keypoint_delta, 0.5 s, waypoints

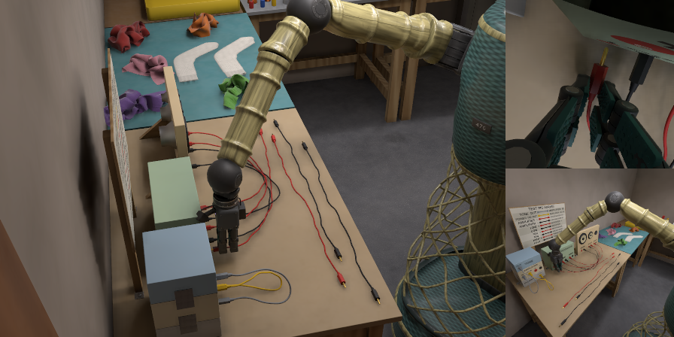R -104 1147 1223, -2 100 0, -19 -1 98, 13. Base. Camera 1193, -2 59 81, 100 3 0

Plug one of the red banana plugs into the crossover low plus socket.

R502501500474498509478498483 B500500501
